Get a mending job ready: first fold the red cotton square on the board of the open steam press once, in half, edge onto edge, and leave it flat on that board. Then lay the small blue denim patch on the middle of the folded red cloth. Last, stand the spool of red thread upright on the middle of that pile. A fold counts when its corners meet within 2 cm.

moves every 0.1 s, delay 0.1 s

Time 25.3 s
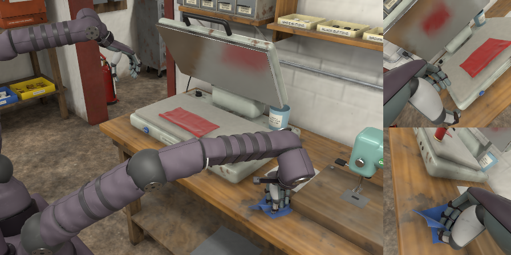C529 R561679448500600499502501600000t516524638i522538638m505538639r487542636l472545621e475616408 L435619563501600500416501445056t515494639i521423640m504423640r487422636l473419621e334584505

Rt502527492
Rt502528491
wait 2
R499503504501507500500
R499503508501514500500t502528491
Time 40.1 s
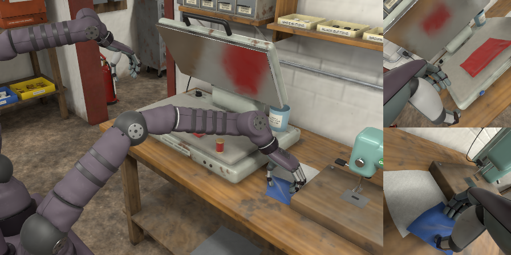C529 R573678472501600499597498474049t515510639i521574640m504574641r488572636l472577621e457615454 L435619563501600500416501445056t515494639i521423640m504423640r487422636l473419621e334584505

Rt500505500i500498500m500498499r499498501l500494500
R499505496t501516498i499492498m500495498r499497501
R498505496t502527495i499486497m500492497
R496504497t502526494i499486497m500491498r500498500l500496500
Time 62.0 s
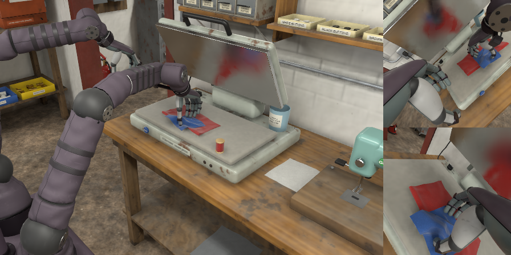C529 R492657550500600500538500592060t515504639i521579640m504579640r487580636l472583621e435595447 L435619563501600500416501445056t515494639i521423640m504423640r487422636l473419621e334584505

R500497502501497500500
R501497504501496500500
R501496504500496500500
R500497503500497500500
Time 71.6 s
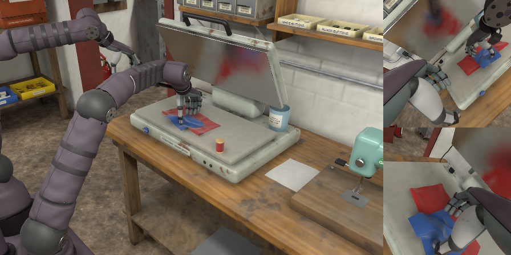C529 R492656551500600500533500594062t515503639i521579640m504579640r487580636l472584621e437596448 L435619563501600500416501445056t515494639i521423640m504423640r487422636l473419621e334584505

Rt500503500i500495500m500495500r500495500l500496500
Ri500495500m500495500r500495500l500496500
Rt500503500i500495500m500495500r500495500l500495500
Rt500503500i500496500m500495500r500495500l500495500
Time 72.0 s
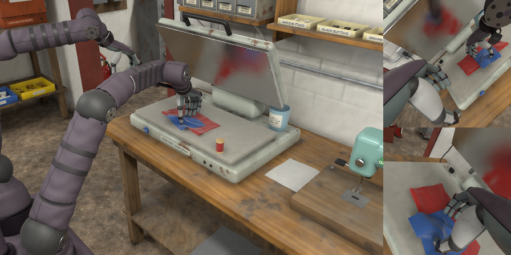C529 R492656551500600500533500594054t515506639i521574640m504574640r487575636l472580621e437596448 L435619563501600500416501445056t515494639i521423640m504423640r487422636l473419621e334584505

Rt500503500i500496500m500495500r500495500l500495500
Rt500503500i500496500m500495500r500495500l500495500
Rt500503500i500496500m500495500r500495500l500495500
Rt500503500i500496500m500495500r500495500l500495500
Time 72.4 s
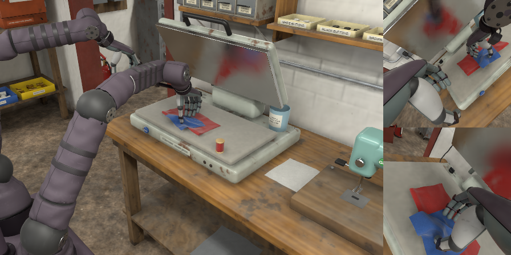C529 R492656551500600500533500594044t515510639i521569640m504568640r487569636l472573621e437596448 L435619563501600500416501445056t515494639i521423640m504423640r487422636l473419621e334584505

Rt500504500i500496500m500495500r500495500l500495500
Rt500504500i500496500m500495500r500495500l500495500
Rt500505500i500496500m500495500r500495500l500495500
Rt500505500i500496500m500495500r500495500l500494500
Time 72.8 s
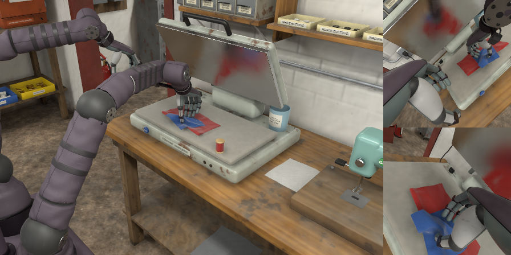C529 R492656551500600500533500594034t515514639i521564640m504562640r487563636l472567621e437596448 L435619563501600500416501445056t515494639i521423640m504423640r487422636l473419621e334584505

Rt500505500i500496500m500495500r500495500l500494500
Rt500505500i500496500m500495500r500495500l500494500
Rt500505500i500496500m500495500r500495500l500494500
Rt500505500i500496500m500495500r500495500l500494500
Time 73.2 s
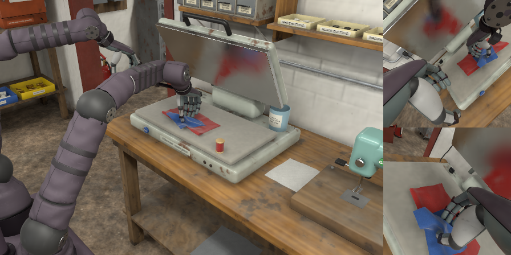C529 R492656551500600500533500594021t515520639i521558640m504555641r487556636l472559621e437596448 L435619563501600500416501445056t515494639i521423640m504423640r487422636l473419621e334584505

Rt500505500i500496500m500495500r500495500l500494500
Rt500505500i500496500m500495500r500495500l500494500
Rt500505500i500496500m500495500r500495500l500494500
Rt500505500i500495500m500495500r500495500l500494500
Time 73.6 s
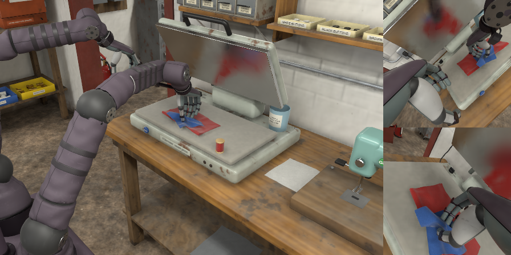C529 R492656551500600500533500594012t515525639i521554640m504550641r487550636l472552621e437596448 L435619563501600500416501445056t515494639i521423640m504423640r487422636l473419621e334584505

Rt500505500i500495500m500495500r500495500l500494500
Rt500505500i500495500m500495500r500495500
Rt499505500i500495500m500496500r500496500
Rt499505500i500495500
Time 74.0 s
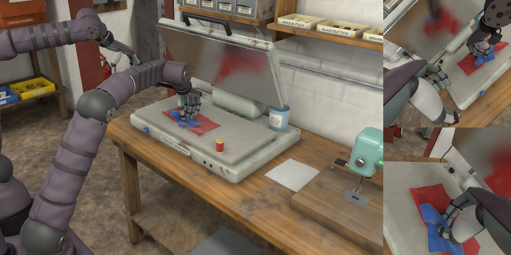C529 R492656551500600500533500594001t515531640i521548641m504544641r487544636l472545621e437596448 L435619563501600500416501445056t515494639i521423640m504423640r487422636l473419621e334584505

Rt500506500i500494500
Rt500503499i500498499
Rt501517495i499492496m500494497
Rt502529489i498486492m500490494
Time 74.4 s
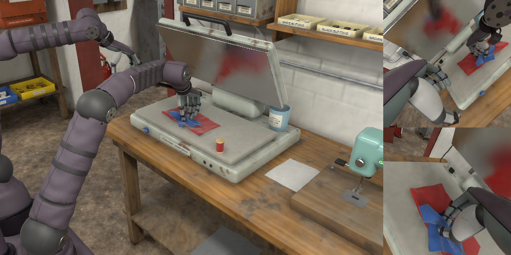C529 R492656551500600500533500594000t515531640i521546641m504544642r487542636l472545621e437596448 L435619563501600500416501445056t515494639i521423640m504423640r487422636l473419621e334584505

Rt503536485i497481490m501488493
hold
hold
hold
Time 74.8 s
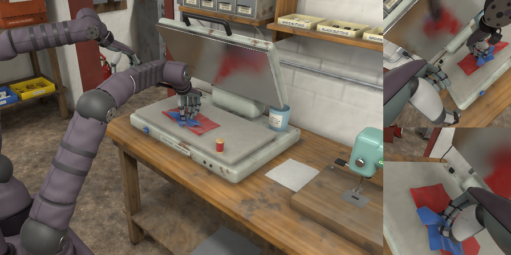C529 R492656551500600500533500594000t517533640i522546641m506544642r487542636l472545621e437596448 L435619563501600500416501445056t515494639i521423640m504423640r487422636l473419621e334584505

hold
R500499500
R502497503
R504495506
R506495510
R508496512
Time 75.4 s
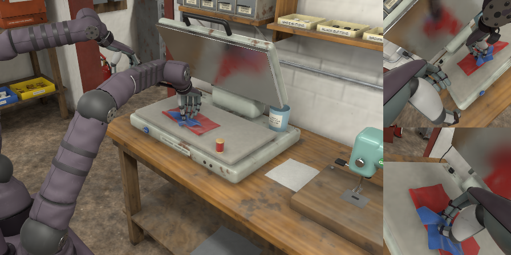C529 R493655553500600500533500594000t517533640i522546641m507544642r487542636l472545621e438598450 L435619563501600500416501445056t515494639i521423640m504423640r487422636l473419621e334584505

R509499513
R510499513
R509500513
R507500512
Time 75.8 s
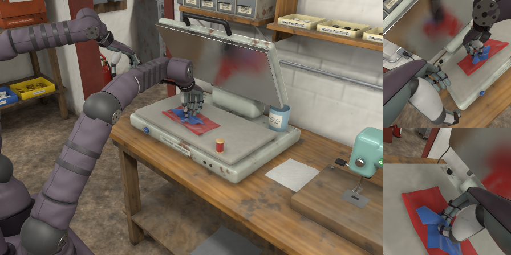C529 R496655557500600500533500594000t517533640i522546641m507544642r487542636l472545621e440602455 L435619563501600500416501445056t515494639i521423640m504423640r487422636l473419621e334584505

R504502507
R501503501t502533486i496482491m498489493
R499502498t500520492i498493495m498498496r499509501l499508501
R499501497t499494499i499515499m498515499r498523502l499524501
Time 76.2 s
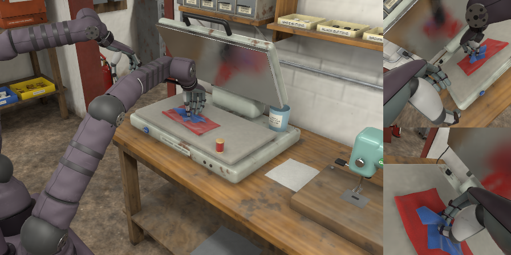C529 R497656560500600500533500594000t516533640i521547641m504544642r487542636l472545621e441604457 L435619563501600500416501445056t515494639i521423640m504423640r487422636l473419621e334584505

Rt499475500i500524499m500531501r499531501l500528500
Rt499469501i499522500m500527501r501521499l500525499
Rt499477500i500520500m500515499r502509498l501514499
Ri500510500m500507498r501507499l501508499
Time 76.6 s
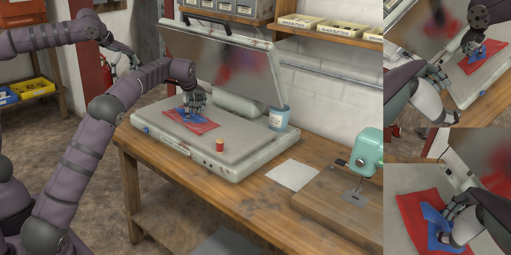C529 R497656559500600500533500594047t515510640i521570640m504573642r487572637l472576621e440604457 L435619563501600500416501445056t515494639i521423640m504423640r487422636l473419621e334584505

Rt500499500m500504499
Ri500501500r500505500
hold
hold
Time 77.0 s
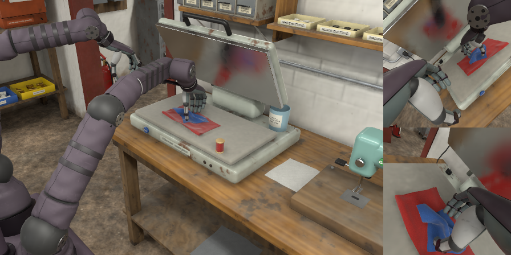C529 R497656559500600500533500594056t515506640i521578640m504577640r487578636l473581621e440604457 L435619563501600500416501445056t515494639i521423640m504423640r487422636l473419621e334584505

hold
R499500498
R498502495
R498503494
R498504495
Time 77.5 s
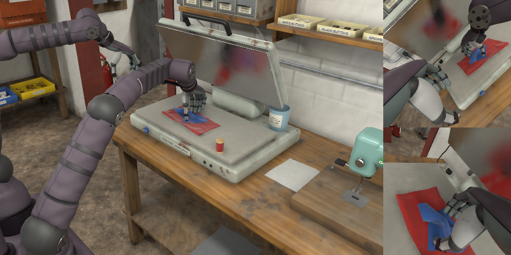C529 R497657558500600500533500594056t515506640i521578640m504577640r487578636l473581621e440603456 L435619563501600500416501445056t515494639i521423640m504423640r487422636l473419621e334584505

R499504497
R499504499
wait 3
R499503498t500496500i500503500m500503500r500503500l500502500
R499502497m500504500
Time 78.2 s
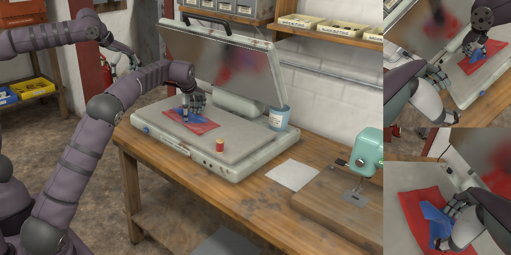C529 R497657558500600500533500594057t515506640i521578640m504578640r487579636l473581621e440603455 L435619563501600500416501445056t515494639i521423640m504423640r487422636l473419621e334584505

R498502496t500492500i500507501m500507501r500505500l500505500
R498502495i500507501m501507501
R498502495t500490499i500509500m501509500r500505500l500506500
R498502495t500492500i501508500m500508500
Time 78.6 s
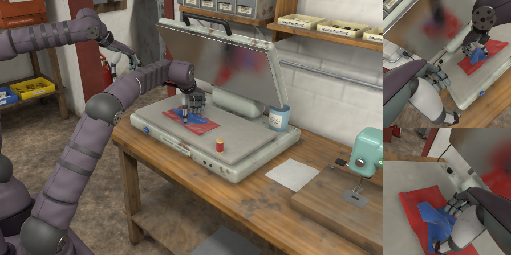C529 R496657557500600501533499594074t515498639i521586641m505586640r487585636l473588621e440601454 L435619563501600500416501445056t515494639i521423640m504423640r487422636l473419621e334584505

R498502495t500490500i501510500m500510500r500506500l500505500
R498501495t500493500i500508500r500504500
R498502495t500492499i500509499m500509500r500506500l500505500
R498502495t500494499
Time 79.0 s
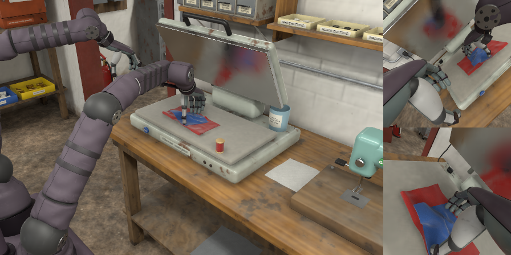C529 R496657556500600501533499594090t515490639i521596640m504594640r487591636l473593621e439600453 L435619563501600500416501445056t515494639i521423640m504423640r487422636l473419621e334584505

R498502495m500505500
Rt501505501i500498501m500499501r500497500l500497500
Rt501515502i499491501m500494501
Rt501525502i499486501m500491500
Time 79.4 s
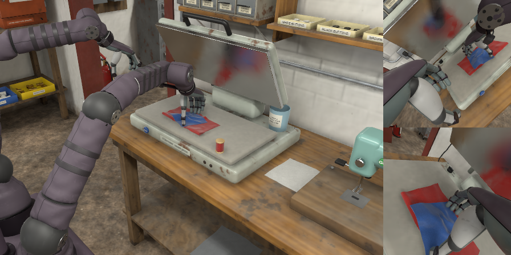C529 R496657555500600501533499594088t515492640i521595641m504595640r487590636l473592621e439600452 L435619563501600500416501445056t515494639i521423640m504423640r487422636l473419621e334584505

Rt501529500i499484499m500490499
Rt501520499m500492499r500497500l500497500
Rt500509499i500494499m500493500r500492500l500493500
Rt500499499i500497500m500494500r500491500l500491500
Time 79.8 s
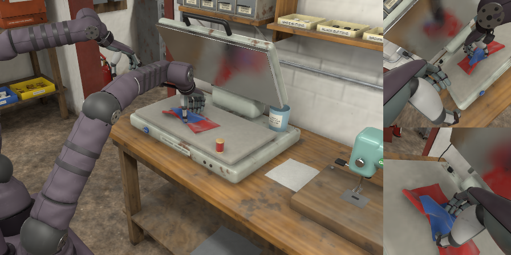C529 R496657554500600500533500594050t516517640i520579640m504584640r487586636l473588621e439600452 L435619563501600500416501445056t515494639i521423640m504423640r487422636l473419621e334584505

Rt500495500i501499501r500492500l500493500
Rt500495500m500498500r500495500l500495500
Rt500495500r500496500l500496500
Rt500495500m500499501
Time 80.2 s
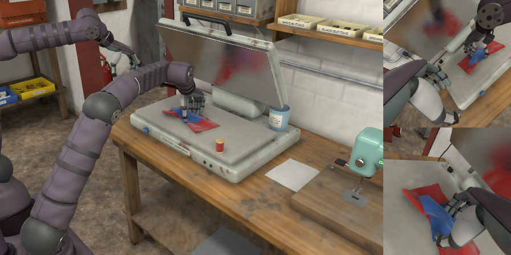C529 R496657555500600500533500594053t515512639i521578641m504580640r487576636l473579621e439600452 L435619563501600500416501445056t515494639i521423640m504423640r487422636l473419621e334584505

Rm500498501r500497500l500497500
hold
R500496499r500498500l500498500
R499490499
R499483499500501500500r500499500l500499500
R498477497500502500500t500492500i500504500m500504500r500509500l500509500
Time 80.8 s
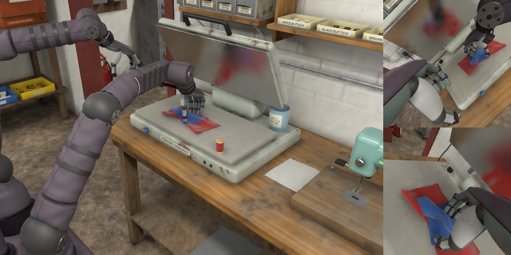C529 R496656555500600500533500594054t515510639i521578641m504578641r487574636l473577621e439600452 L435619563501600500416501445056t515494639i521423640m504423640r487422636l473419621e334584505

R497474495500506500500t500483500i500513500m500513500r500518500l500518500
R496474491500511500500r500515500
R494474488500516500500r500510499
R493474486500518500500
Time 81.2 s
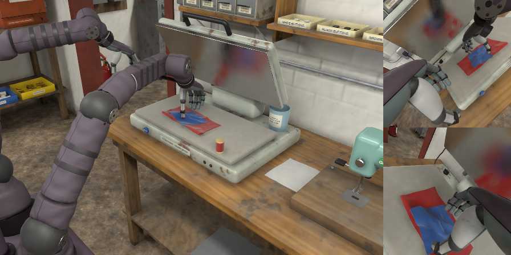C529 R495648553500600500541500591081t515494639i521590641m504590641r487590636l473594621e436597450 L435619563501600500416501445056t515494639i521423640m504423640r487422636l473419621e334584505

R493476487500518499500
R494480488500516499500
R496485491500512499500
hold
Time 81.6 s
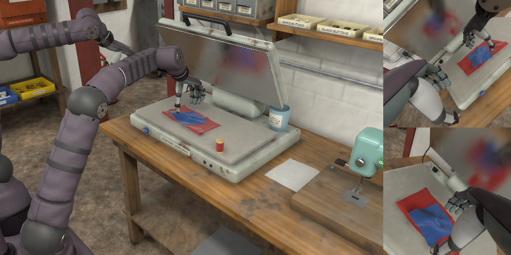C529 R493641549500600501558499582083t515493639i521591641m504591641r487592636l473594621e430593448 L435619563501600500416501445056t515494639i521423640m504423640r487422636l473419621e334584505

hold
hold
hold
R505499489499501500500t500507500i500494500m500494500r500494500l500494500
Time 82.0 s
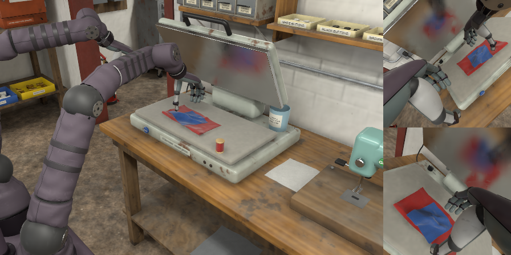C529 R493640548501600500561499579083t515493639i521591641m504591641r487592636l473594621e429593448 L435619563501600500416501445056t515494639i521423640m504423640r487422636l473419621e334584505

R511499479499502501500t500513500i500488500m500488500r500488500l500488500
R519498464500504501500i500488500m500488500r500488500l500488500
R524498455500505501500t500504501i500498500m500499500r500494500l500495500
R528498448500506500500t500513500i499494499m500498499r500496500l500497500
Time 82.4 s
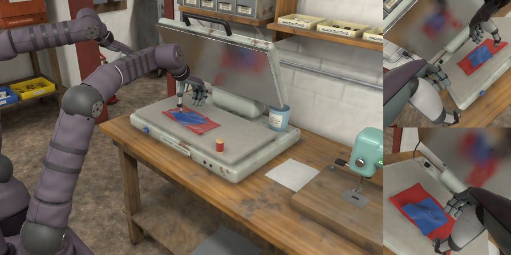C529 R498639539500600500564500577060t516505640i521580641m504580641r487580636l473582621e430591442 L435619563501600500416501445056t515494639i521423640m504423640r487422636l473419621e334584505

R530497445500507500500t499500500i500498500m500498500
R531497443500507500500t499500499
R531497443499506500500t500501500i500496500m500498500
R531498443499505500500t501516499i500490499m500496499
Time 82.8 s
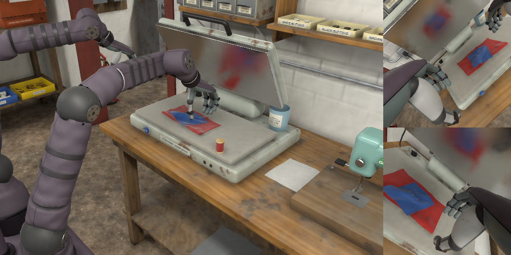C529 R509639519500600500570500572053t515509640i521575640m504578640r487578636l473581621e432587430 L435619563501600500416501445056t515494639i521423640m504423640r487422636l473419621e334584505

R530498444499504500500t500502500i500498500m500498500
R529499446t500494500i500504500m499500500
R526499451500502500500
R522499459t500494500
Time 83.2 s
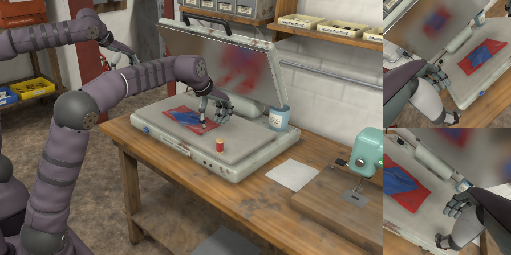C529 R519639502500600500572500569055t515507640i521577640m504577640r487578636l473581621e434586421 L435619563501600500416501445056t515494639i521423640m504423640r487422636l473419621e334584505

R516499469m500501500
R509499481
hold
hold
